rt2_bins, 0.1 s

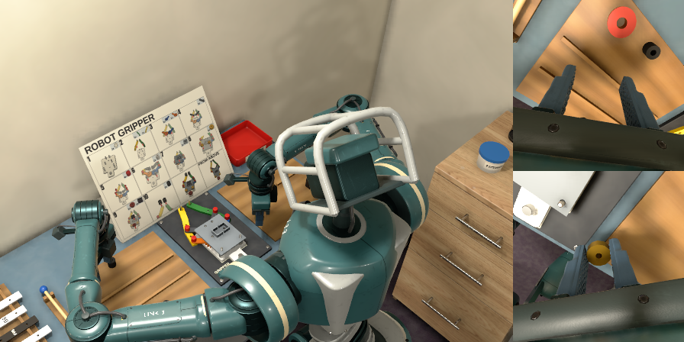R 358 -89 91, 0 -1 -100, 77 -64 1, 26. L 479 337 108, 0 0 -100, 51 -86 0, 52. Base. Camera -429 694 1386, 51 -49 -71, -67 -74 3

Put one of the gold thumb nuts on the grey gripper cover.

0 129 145 128 128 127 141 223 128 128 128 128 128 128 134 128 128 128
